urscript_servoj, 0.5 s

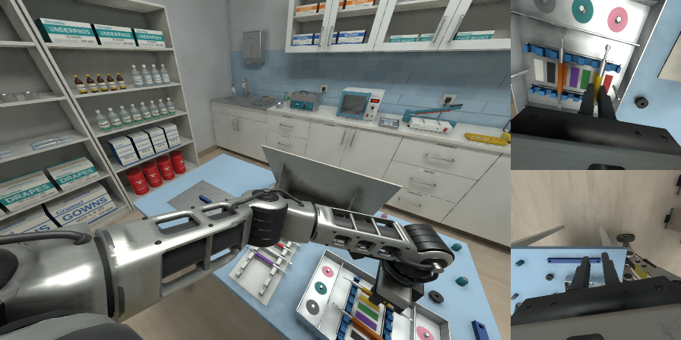R joints 103 98 -109 122 -95 86 109, 300 -421 150, 0 0 -100, -100 -9 0, 22. L joints 69 -15 -90 58 -110 84 -28, 412 -141 45, 0 0 -100, 98 -21 0, 9. Torso joints 480. Base. Camera 119 40 533, 74 38 -55, 46 -89 0
servoj([1.8003, 1.7075, -1.9079, 2.1213, -1.6567, 1.4937, 1.9014]) # right
rq_move(203) # right
servoj([1.2011, -0.2548, -1.5706, 1.0144, -1.9274, 1.4647, -0.4897]) # left
rq_move(235) # left
set_torso([0.480])
set_base([0.000, 0.000, 0.0000])

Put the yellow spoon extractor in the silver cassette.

servoj([1.8001, 1.7066, -1.9084, 2.1198, -1.6564, 1.4930, 1.9009]) # right
servoj([1.1586, -0.2734, -1.6014, 0.9494, -1.9475, 1.4115, -0.5188]) # left
rq_move(242) # left
set_base([0.000, 0.000, 0.0003])
